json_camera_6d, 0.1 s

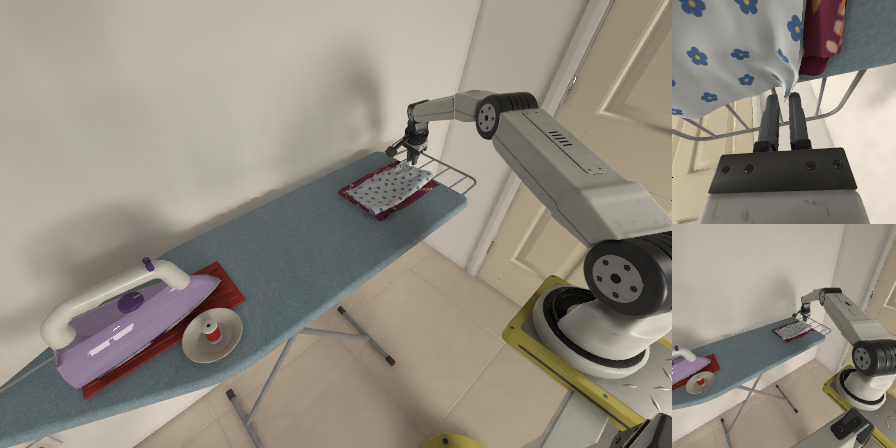R 251 -212 1028, 9 53 84, -65 -61 45, 10. Camera 1452, 0 -73 -68
{"arm": {"position": [0.251, -0.212, 1.028], "rotation": [-0.751, 0.590, -0.297, -0.655, -0.606, 0.452], "gripper": 0.010}}

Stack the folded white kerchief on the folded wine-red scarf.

{"arm": {"position": [0.251, -0.212, 1.029], "rotation": [-0.751, 0.590, -0.297, -0.655, -0.605, 0.452], "gripper": 0.019}}
